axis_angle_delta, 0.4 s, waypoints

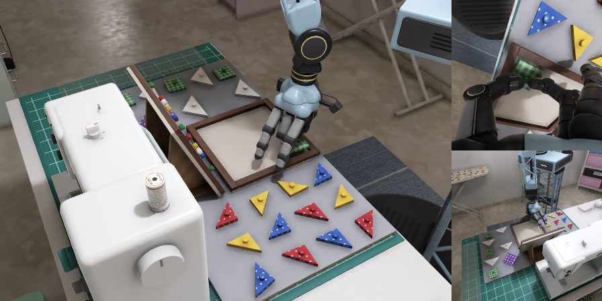R 355 198 63, 1 7 -100, 10 99 7, 6, tips 0 -17 158, 30 108 169, 0 12 160, -30 108 169. Camera 7 1019 863, 41 -60 -69, -84 -55 -2

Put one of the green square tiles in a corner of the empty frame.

position: -0.2 -0.1 -0.3; rotation: 0.02 0.01 1.00 2.0; gripper: 0.0; thumb: 0.0 0.2 -0.1; index: 0.0 0.0 0.0; middle: 0.0 -0.3 -0.1; ring: 0.0 0.0 0.0
